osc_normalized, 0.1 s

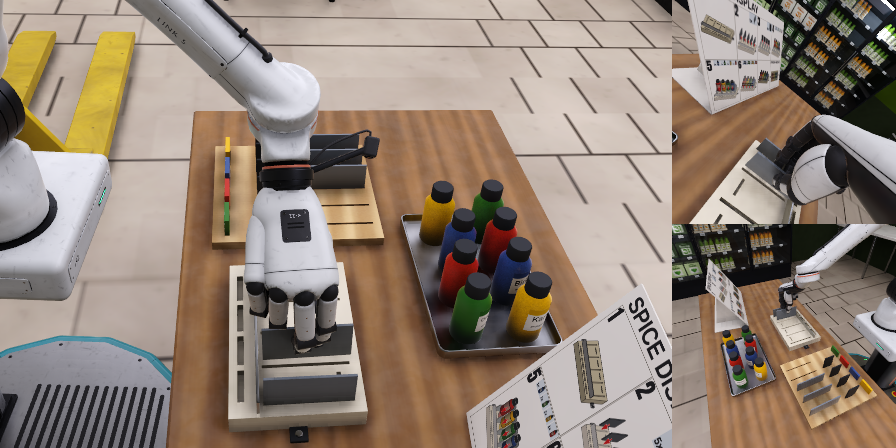R 544 -237 943, -1 -3 -100, 16 -99 3, 0, tips 21 57 176, 34 77 178, 9 75 178, -15 60 79, -31 60 72. Base. Camera 534 -839 1644, 5 76 -65, 100 -1 6

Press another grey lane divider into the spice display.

[0.002, 0.003, -0.026, 0.000, 0.000, 0.000, 1.00, 0.000, 0.000, 0.000, 0.000, 0.000, 0.000, 0.000, 0.000, 0.000, 0.000, 0.000, 0.000, 0.000, 0.000, 0.000, 0.000, 0.000, 0.000]
